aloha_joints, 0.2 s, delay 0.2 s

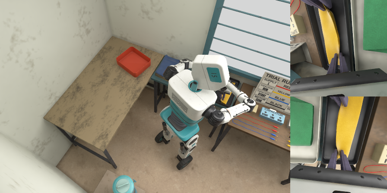R joints 77 14 -100 89 71 -85 53, 448 -54 834, 8 -15 -99, 43 -89 17, 14. L joints 54 20 -61 67 67 -59 61, 605 36 826, 26 -46 -85, -36 77 -53, 8. Torso joints 409. Base. Camera -673 -509 2596, 28 44 -85, 80 -59 -4
[0.937, 0.351, -1.073, 1.173, 1.171, -1.030, 1.061, 0.06, 1.343, 0.239, -1.743, 1.551, 1.242, -1.481, 0.924, 0.11, 0.409, 0.000, 0.000, 0.000]

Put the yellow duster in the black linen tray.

[0.938, 0.357, -1.072, 1.184, 1.170, -1.034, 1.066, 0.13, 1.342, 0.235, -1.743, 1.554, 1.241, -1.483, 0.930, 0.13, 0.409, 0.000, 0.000, 0.000]
